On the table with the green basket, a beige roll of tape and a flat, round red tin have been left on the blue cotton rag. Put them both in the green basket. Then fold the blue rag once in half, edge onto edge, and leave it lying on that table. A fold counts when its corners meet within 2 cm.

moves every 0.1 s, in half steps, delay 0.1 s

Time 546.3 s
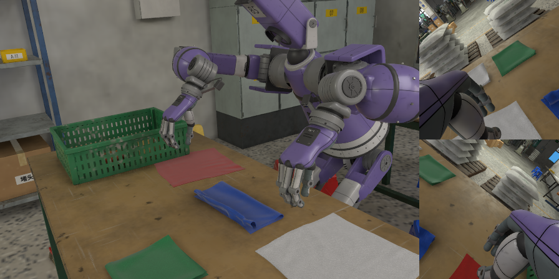C519 R471589505501600500419501442026t515526624i521567625m504567625r487568621e474541594 L538589412500600501581500558027t515474624i521432626m504432626r488432621e628555445

hold
R500500500
hold
hold
hold
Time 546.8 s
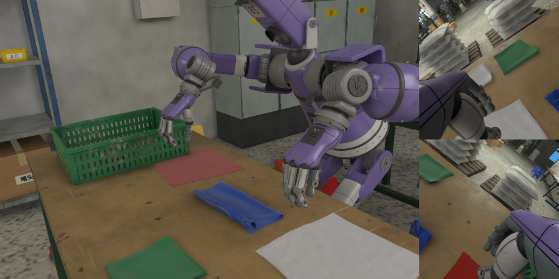C519 R471589505501600501419501442026t515526624i521567625m504567625r487568621e474541594 L538589412500600501581499558027t515474624i521432626m504432626r488432621e628555445

hold
hold
hold
hold
hold
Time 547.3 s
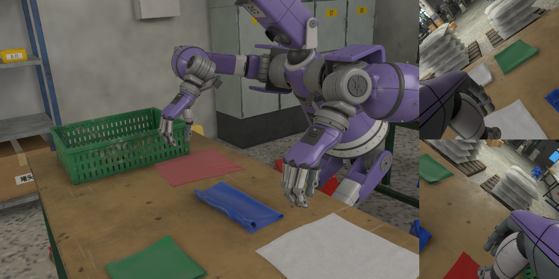C519 R471589505501600501419501442026t515526624i521567625m504567625r487568621e474541594 L538589412500600501581499558027t515474624i521432626m504432626r488432621e628555445

done
